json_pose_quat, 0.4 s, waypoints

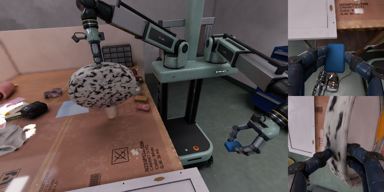R 333 -640 436, 25 3 -97, -96 -13 -25, 11, tips 0 -15 144, 12 14 146, -12 12 146. L 654 -140 162, -8 -67 -73, -99 12 0, 28, tips 0 22 145, 12 -21 146, -12 -24 146. Camera 933 -530 601, -85 12 -51, 17 98 -5
{"right": {"position": [0.333, -0.640, 0.436], "rotation": [0.094, -0.748, 0.651, -0.085], "gripper": 0.011, "thumb": [0.000, -0.015, 0.144], "index": [0.012, 0.014, 0.146], "middle": [-0.012, 0.012, 0.146]}, "left": {"position": [0.654, -0.140, 0.162], "rotation": [0.273, 0.617, -0.697, 0.242], "gripper": 0.028, "thumb": [0.000, 0.022, 0.145], "index": [0.012, -0.021, 0.146], "middle": [-0.012, -0.024, 0.146]}}

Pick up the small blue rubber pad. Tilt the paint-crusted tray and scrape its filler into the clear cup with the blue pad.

{"right": {"position": [0.324, -0.641, 0.442], "rotation": [0.102, -0.748, 0.650, -0.093], "gripper": 0.000, "thumb": [0.000, 0.002, 0.138], "index": [0.012, -0.009, 0.134], "middle": [-0.012, -0.012, 0.132]}, "left": {"gripper": 0.013, "thumb": [0.000, 0.004, 0.138], "index": [0.012, -0.010, 0.143], "middle": [-0.012, -0.003, 0.139]}}
